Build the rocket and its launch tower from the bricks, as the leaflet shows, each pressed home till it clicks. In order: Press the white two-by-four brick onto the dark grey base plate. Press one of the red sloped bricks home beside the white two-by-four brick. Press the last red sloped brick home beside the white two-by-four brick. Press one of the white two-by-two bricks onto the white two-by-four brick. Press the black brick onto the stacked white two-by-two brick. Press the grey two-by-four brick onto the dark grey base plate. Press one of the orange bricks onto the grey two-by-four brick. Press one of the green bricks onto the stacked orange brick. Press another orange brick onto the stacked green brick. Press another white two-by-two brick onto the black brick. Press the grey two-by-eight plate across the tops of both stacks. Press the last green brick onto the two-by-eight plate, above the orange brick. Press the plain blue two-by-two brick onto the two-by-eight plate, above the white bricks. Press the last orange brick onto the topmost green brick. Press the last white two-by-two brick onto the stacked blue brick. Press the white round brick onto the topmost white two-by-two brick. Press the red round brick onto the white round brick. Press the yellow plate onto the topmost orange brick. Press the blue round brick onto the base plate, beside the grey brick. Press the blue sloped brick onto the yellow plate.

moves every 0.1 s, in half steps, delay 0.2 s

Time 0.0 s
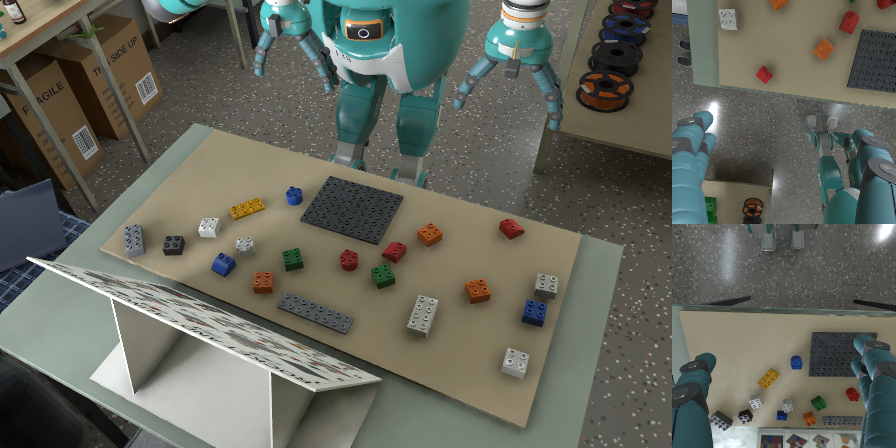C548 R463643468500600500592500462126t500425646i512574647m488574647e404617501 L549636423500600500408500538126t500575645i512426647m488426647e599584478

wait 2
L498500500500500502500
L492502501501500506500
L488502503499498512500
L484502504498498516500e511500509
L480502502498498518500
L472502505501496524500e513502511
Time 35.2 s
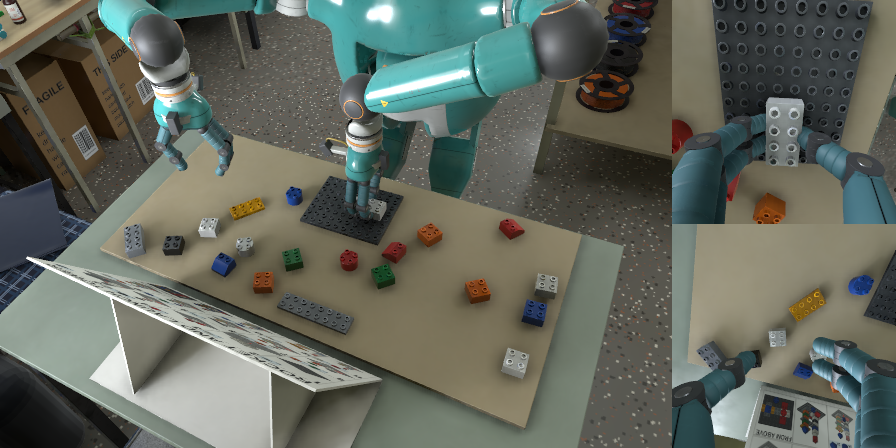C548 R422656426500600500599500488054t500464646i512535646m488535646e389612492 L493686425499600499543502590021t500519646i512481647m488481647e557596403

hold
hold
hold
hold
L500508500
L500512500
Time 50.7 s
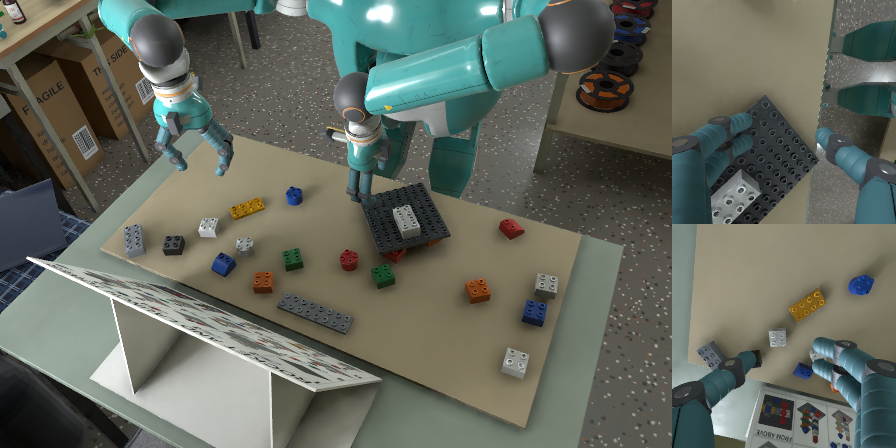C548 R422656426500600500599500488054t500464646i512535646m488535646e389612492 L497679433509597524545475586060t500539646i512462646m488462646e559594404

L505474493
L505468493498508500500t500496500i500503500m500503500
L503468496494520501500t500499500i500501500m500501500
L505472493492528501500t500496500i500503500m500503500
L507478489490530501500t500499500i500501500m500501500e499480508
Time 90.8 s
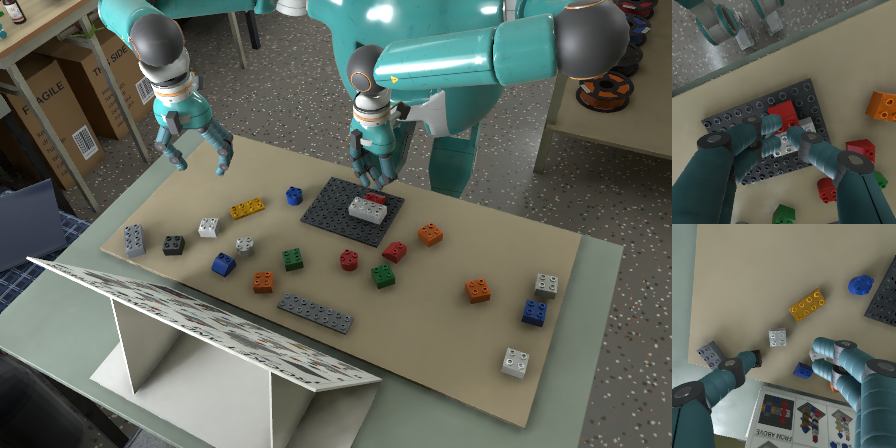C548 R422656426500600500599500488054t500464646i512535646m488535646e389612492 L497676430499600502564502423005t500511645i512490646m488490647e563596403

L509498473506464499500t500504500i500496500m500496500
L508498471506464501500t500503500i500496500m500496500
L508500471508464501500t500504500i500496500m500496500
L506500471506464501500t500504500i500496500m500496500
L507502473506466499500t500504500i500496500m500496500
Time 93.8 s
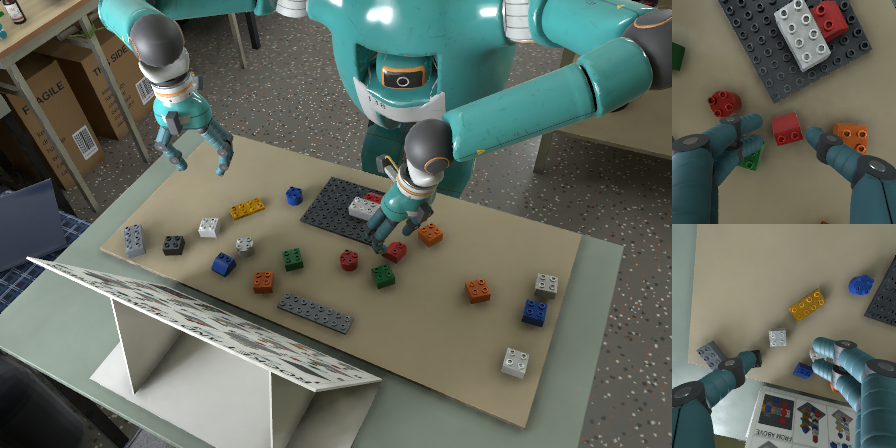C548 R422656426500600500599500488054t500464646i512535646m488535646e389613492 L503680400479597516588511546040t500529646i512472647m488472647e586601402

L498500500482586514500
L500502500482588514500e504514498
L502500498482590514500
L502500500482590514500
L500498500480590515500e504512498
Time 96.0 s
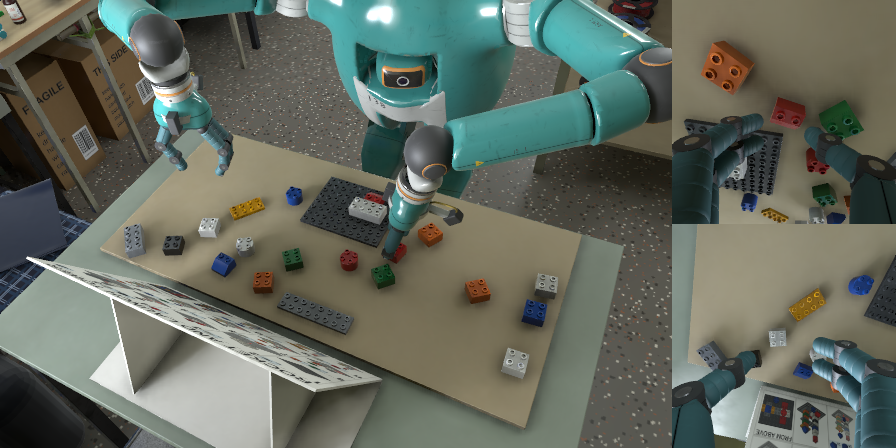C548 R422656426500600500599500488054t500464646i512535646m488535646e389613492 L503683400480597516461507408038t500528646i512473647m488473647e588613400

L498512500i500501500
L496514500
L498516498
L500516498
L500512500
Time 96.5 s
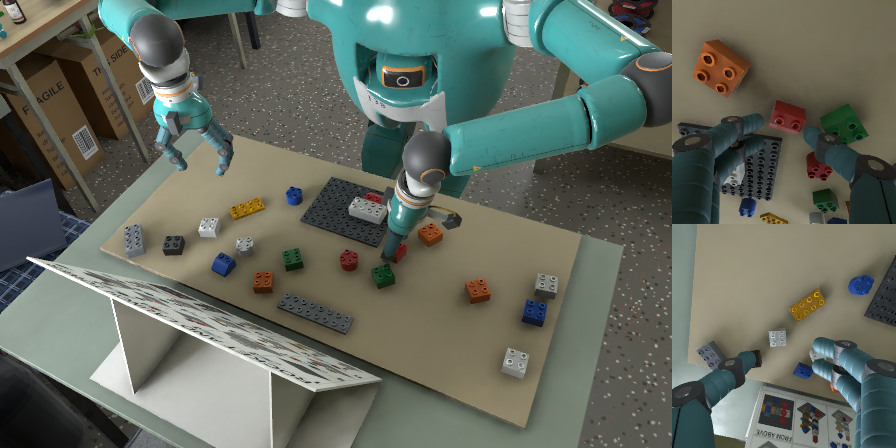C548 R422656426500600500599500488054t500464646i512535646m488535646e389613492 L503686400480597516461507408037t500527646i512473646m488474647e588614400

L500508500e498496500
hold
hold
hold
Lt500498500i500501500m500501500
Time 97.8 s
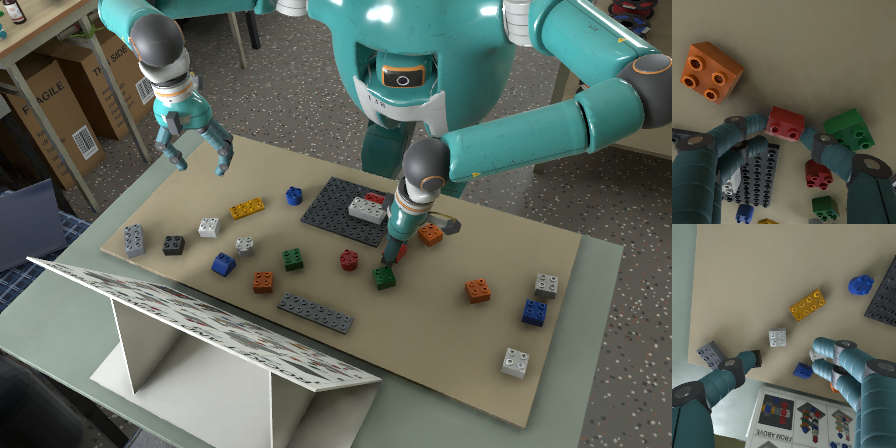C548 R422656426500600500599500488054t500464646i512535646m488535646e389612492 L503689400480597516461507408028t500522645i512477646m488478646e587615399

L500500500t500496500i500505500m500505500
Lt500498499i500503499m500502499
Lt500494498i500506498m500505498
Lt500498499i500503499m500501499
Lt500495499i500505499m500503500
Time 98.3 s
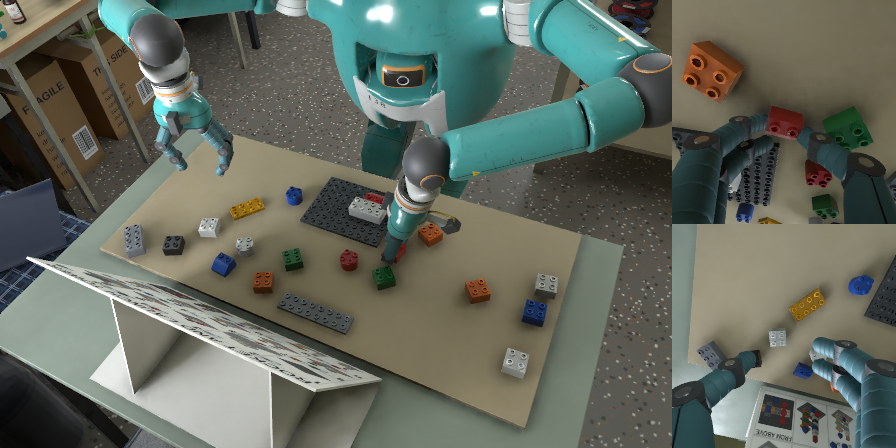C548 R422656426500600500599500488054t500464646i512535646m488535646e389612492 L503688400480597516461507408022t500520645i512479647m488483646e587614399

Lt500492498i500507498m500504499
Lt500491497i500508498m500505499
hold
L500500500t500493497i500509498
L500498500
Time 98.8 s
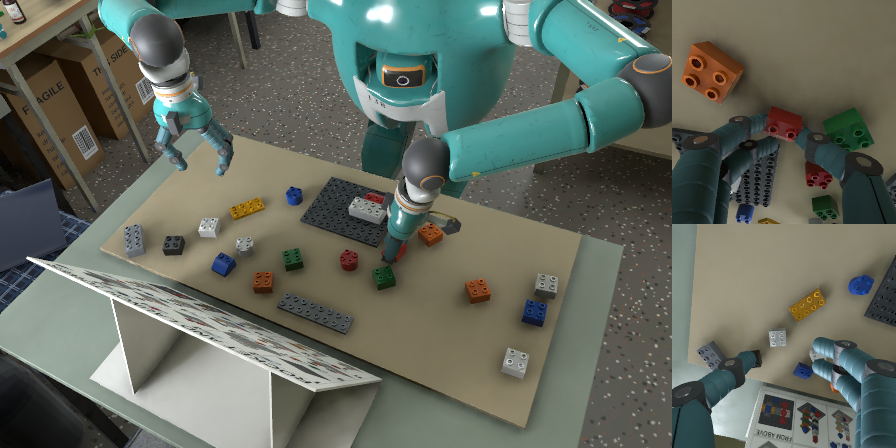C548 R422656426500600500599500488054t500464646i512535646m488535646e389612492 L503688400480597516461507408016t500516645i512479647m488488645e587615399

L500494500
L500488500m500501500
L500484500
L500484500
L500488500
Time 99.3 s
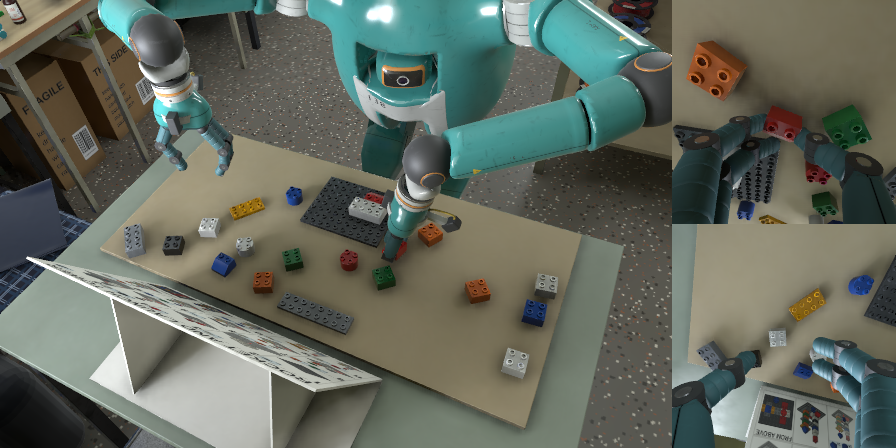C548 R422656426500600500599500488054t500464646i512535646m488535646e389612492 L503687400480597516461507408014t500515644i512480647m488489645e587614399

hold
Lt500495499i500508498
hold
Lm500499500
L498500502500498500500t500496499
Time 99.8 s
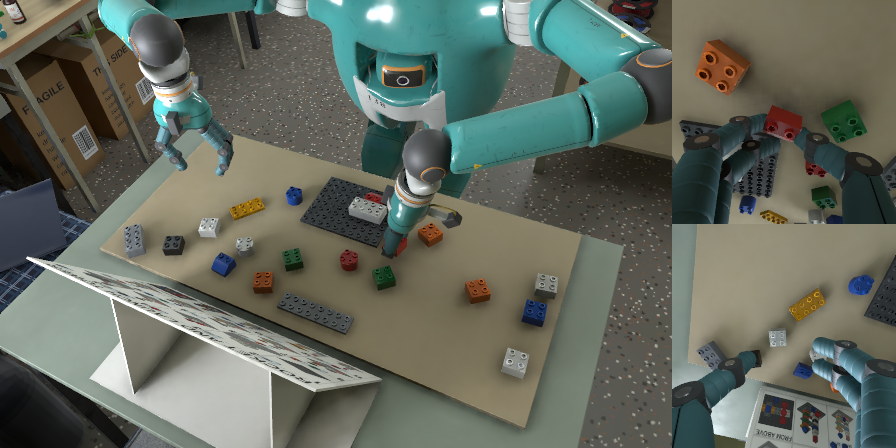C548 R422656426500600500599500488054t500464646i512535646m488535646e389612492 L503685400480597516461507408014t500515644i512480647m488490645e587613400

L497498504500494500500t500497499i500507498m500498501
L495498507500486500500t500498499i500506498m500498501
L495496509502476500500m500498501
L495496509502470500500i500505498
L495498509502466502500
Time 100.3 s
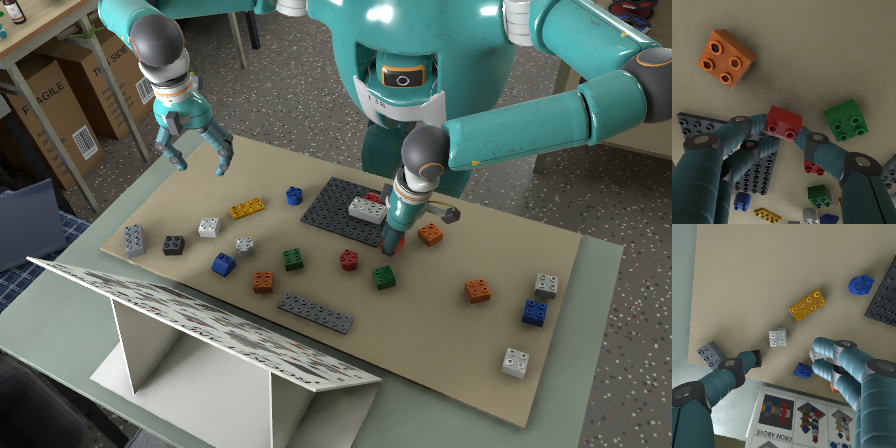C548 R422656426500600500599500488054t500464646i512535646m488535646e389612492 L502684401479597515468507405015t500516645i512480647m488488645e587613400

L495500509502466502500t500496499i500505499e504488503
L493500509502466500500t500495499i500506499m500501500
L491498509502466500500t500495498
L491502509502466500500i500507498
L491498507502468500500t500496499
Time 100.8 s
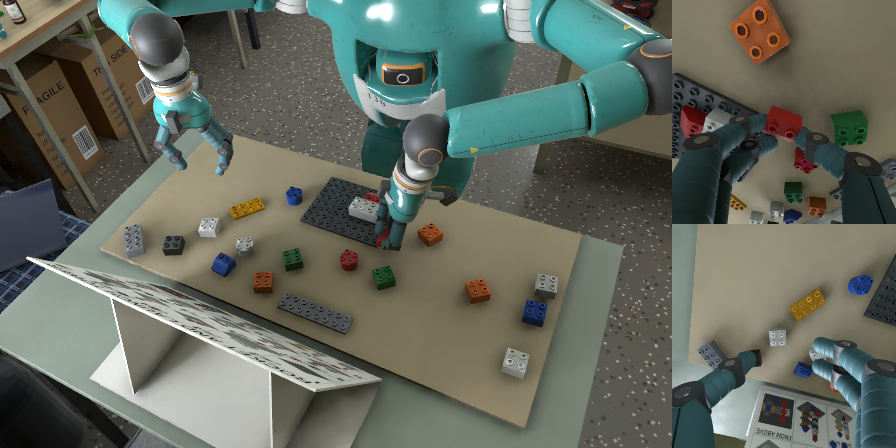C548 R422656426500600500599500488054t500464646i512535646m488535646e389611492 L500684403474596509500509400015t500516645i512479647m488487646e588610400

L493500507502468502500t500498499i500506498m500499500
L493500507500466502500
L493500509502466500500t500498499i500505499
L491500509502466500500t500497499e488490498
L491502507502466500500t500495499i500506499m500501500
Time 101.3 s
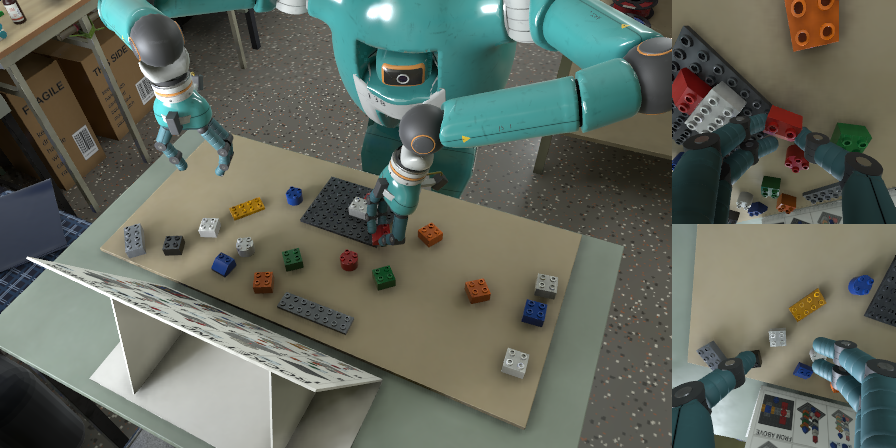C548 R422656426500600500599500488054t500464646i512535646m488535646e389612492 L498684405472596501531510406016t500516645i512480647m488487646e587609400

L491500507502466500500
L491498507502466500500
L491500507502466500500t500497499
L491500507502466502500t500498499i500506498m500499500
L491500507500466502500t500499499i500505498m500498500e482490500
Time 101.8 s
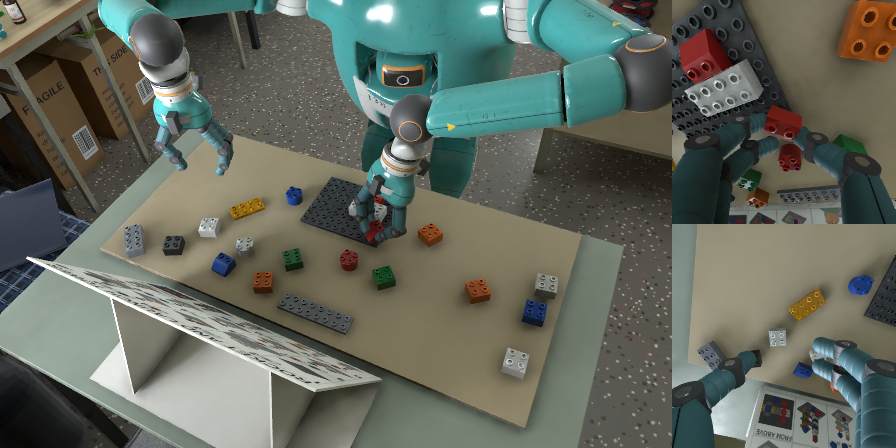C548 R422656426500600500599500488054t500464646i512535646m488535646e389612492 L495684407473596494560512421015t500515645i512479648m488488646e583608400

L493500509500466500500
L493500509502466500500i500503499
L493500507502466500500t500496499i500504499m500501500
L491498507502466500500t500493498i500506498m500503499
L491500507502466502500i500507498
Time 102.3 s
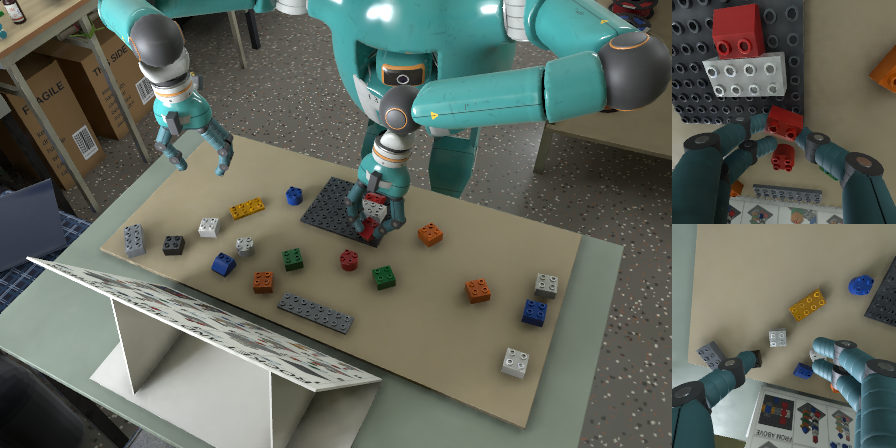C548 R422656426500600500599500488054t500464646i512535646m488535646e389612492 L493684409475596487582514444017t500517645i512480647m488486646e578606400

L493500507502466502500
L493500509502468500500t500496498
L491502511502472500500t500496499i500507499m500499501e472492501
L492504517500480500500t500497499i500506499
L494504519500488500500
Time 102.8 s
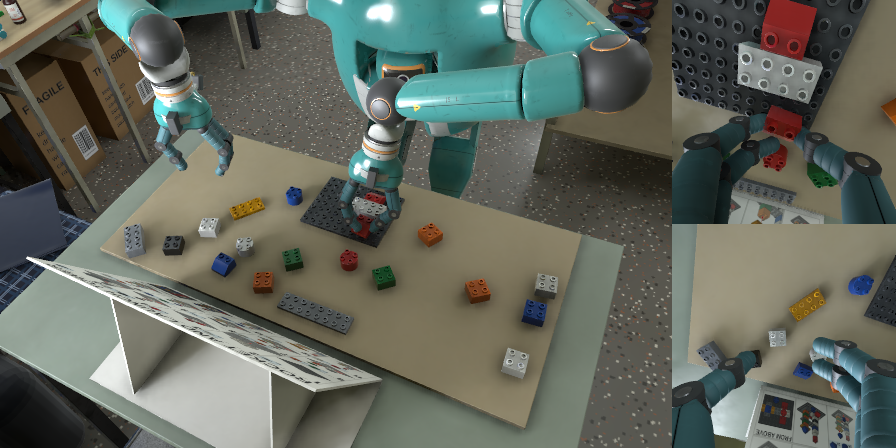C548 R422656426500600500599500488054t500464646i512535646m488535646e389612492 L491684411480596482595515473014t500515645i512479647m488489645e572607399

L496506519t500498499m500499500
L498504514i500505498m500499500
L499502508t500499500i500504499m500498501
hold
Lt500498499i500504499m500499500
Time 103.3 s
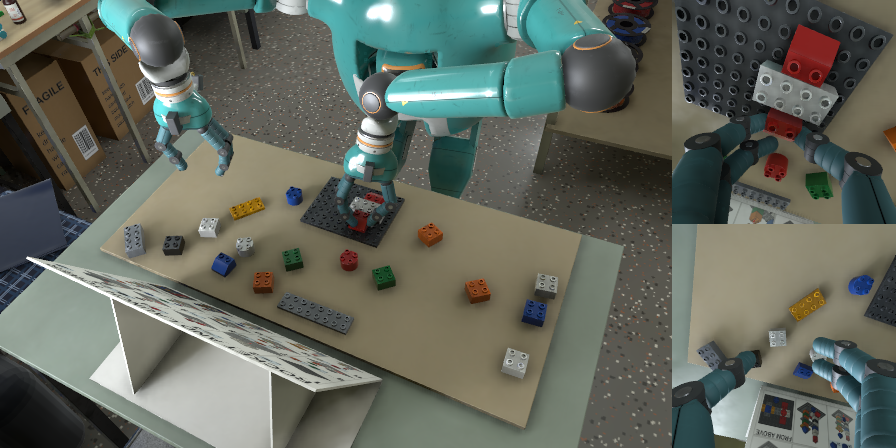C548 R422656426500600500599500488054t500464646i512535646m488535646e389612492 L490685415481596480597515481016t500516645i512479648m488487646e567606399

hold
L500502500t500498500
L500504502500502498500t500498499
L499504504500502496500t500496499i500505499m500501500
hold
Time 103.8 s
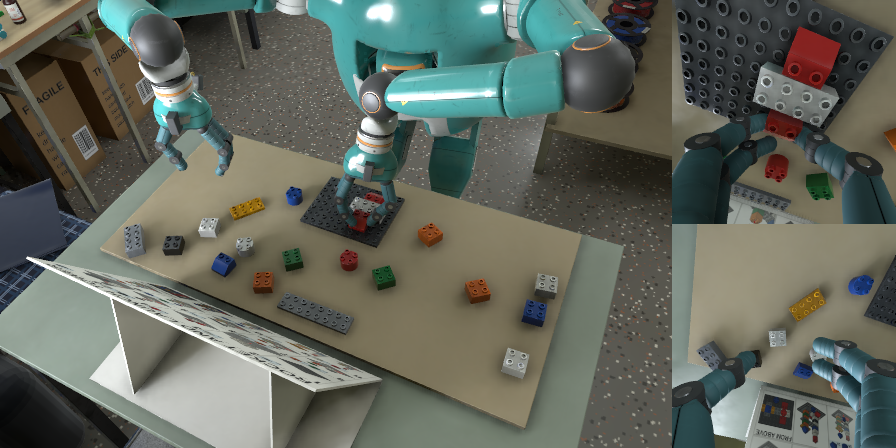C548 R422656426500600500599500488054t500464646i512535646m488535646e389612492 L490685416481596481597515480017t500517645i512480647m488486646e567606399

L500502502
L502504500t500497499
L502506500t500498499m500499500
Lt500499500
hold
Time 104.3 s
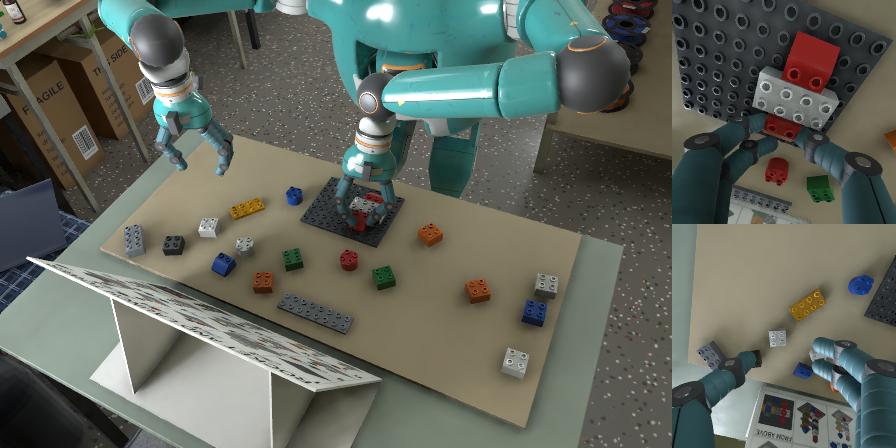C548 R422656426500600500599500488054t500464646i512535646m488535646e389612492 L490686416483597480597513479017t500517645i512478648m488487646e565606399

Lt500497499i500506498
Li500506498
hold
Li500505499m500499500
Lt500499500i500502500m500498500
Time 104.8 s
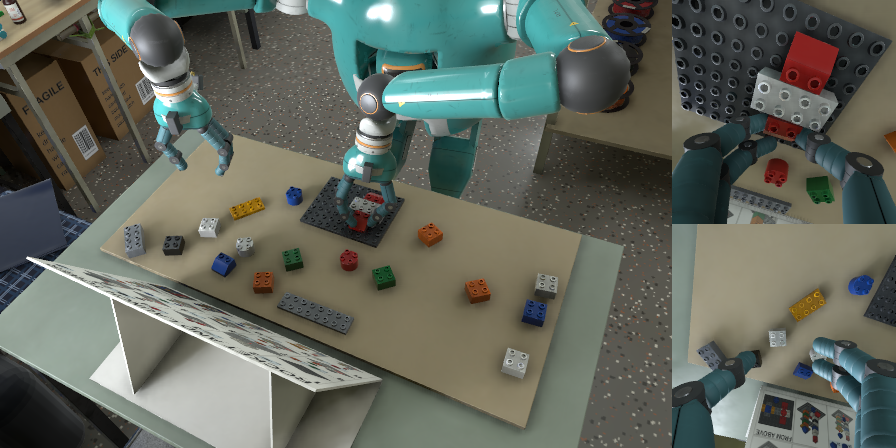C548 R422656426500600500599500488054t500464646i512535646m488535646e389612492 L490686416483597480597513479018t500518645i512480647m488486646e565607399

L498500498t500503500i500498500m500495500
L498498496t500509500i500493499m500490500
L498496496i500495499m500490501
L500488498i500498499
L500478502t500501500i500501500m500498500
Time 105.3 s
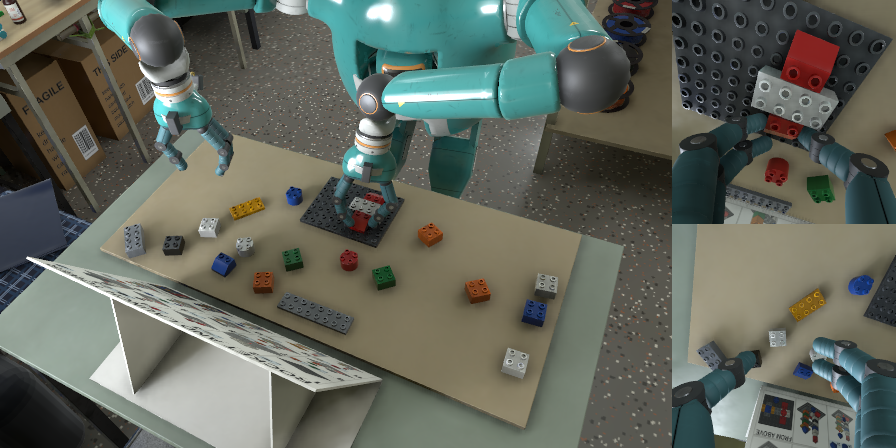C548 R422656426500600500599500488054t500464646i512535646m488535646e389612492 L490686416483597481597513479029t500523645i512476647m488480646e565606399

L500476502
L500480500502498498500t500496500i500504500m500504500
L500488500509490493500t500497499i500502499m500503499
L498494500515482490500t500490497i500507498m500508498
L498496498519478488500t500496500i500505500m500505500
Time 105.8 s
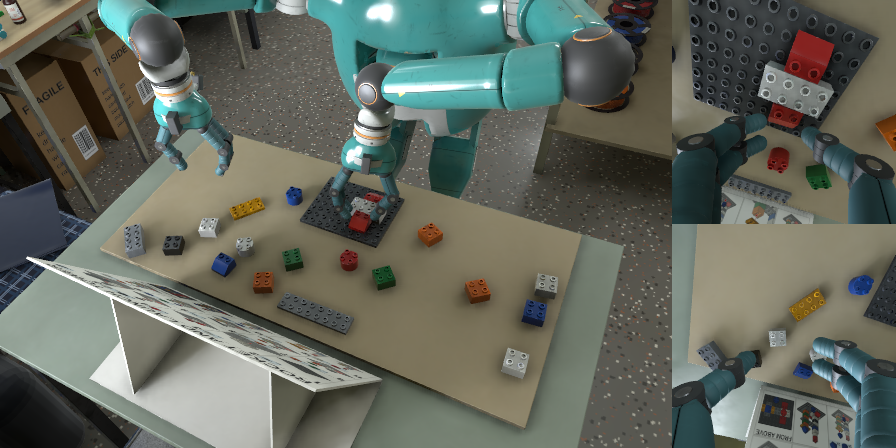C548 R422656426500600500599500488054t500464646i512535646m488535646e389612492 L490681416484597482597512481031t500524645i512476647m488477646e566604400

L498498500521478487500i500503501m500503501
L498498500519480488500t500499502i500503501m500502501
L498498500517482488500t500497501i500504501m500504501
L500500500511488493500t500496500i500505500m500505500
Lt500495500i500505500m500505500
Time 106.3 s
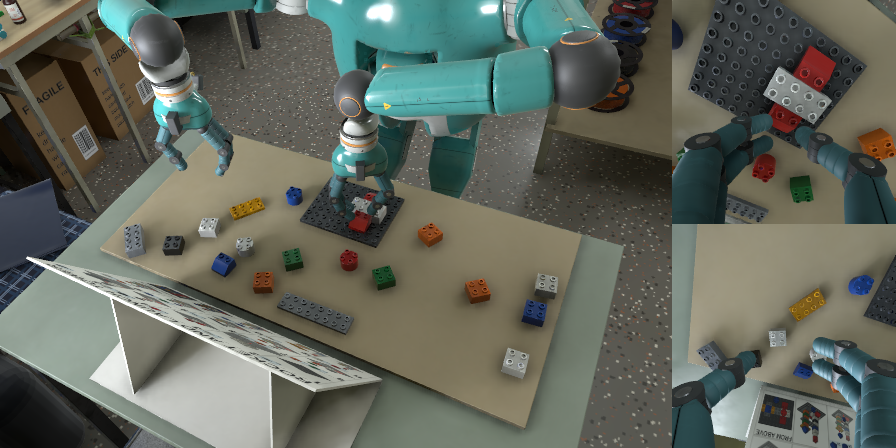C548 R422656426500600500599500488054t500464646i512535646m488535646e389612492 L490680416498600497600502502020t500519645i512482647m488483646e562605400

Lt500495500i500506500m500505500
Lt500495500
Lt500494498i500505498m500505498
Lt500499500i500502500m500501500
L500502500
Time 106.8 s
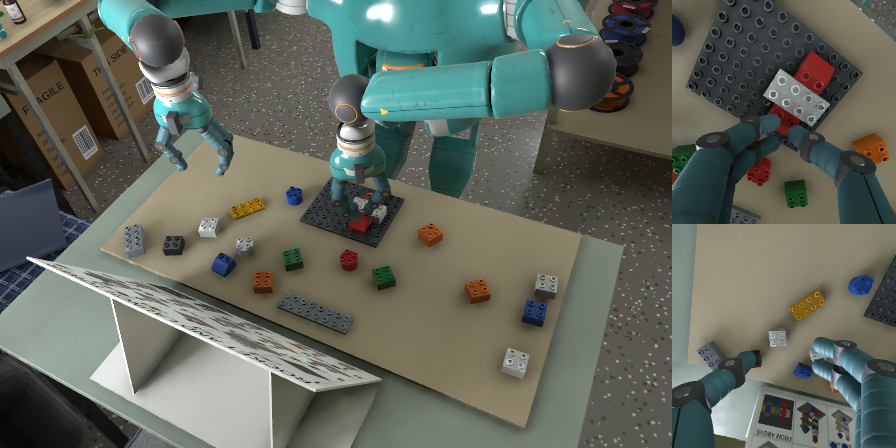C548 R422656426500600500599500488054t500464646i512535646m488535646e389612492 L490680417500600500600500506006t500512645i512489647m488489647e561606400

L500510498t500501501i500499501
L502518498
L502518500
L502516500
L502516500
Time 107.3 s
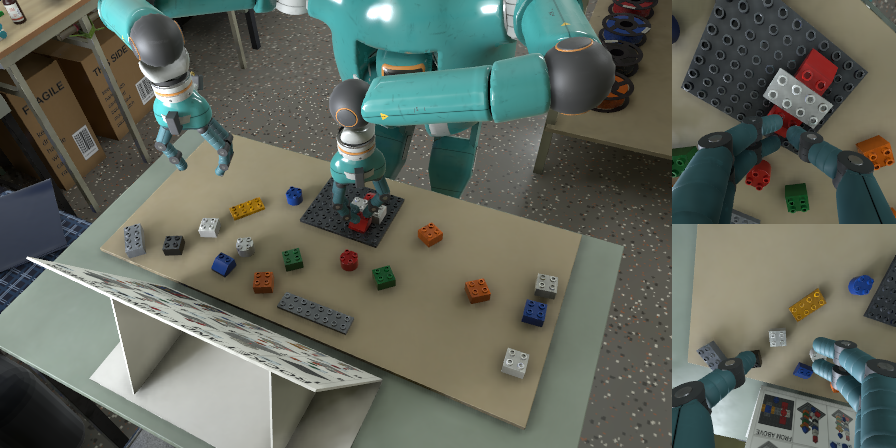C548 R422656426500600500599500488054t500464646i512535646m488535646e389612492 L490682416500600500600500505004t500511645i512490646m488490647e561607400

L502512500
L502512500
L502512500
L502514500
L502516500
